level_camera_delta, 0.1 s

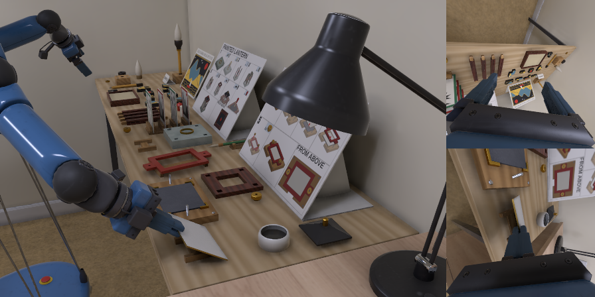R -108 480 770, 72 63 30, 58 -78 24, 3. L -521 304 1630, 20 73 65, -41 -54 73, 94. Base. Camera 541, -1 37 93, 100 3 0

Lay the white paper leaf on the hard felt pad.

R502496501501500497502 L500500500 B500500500
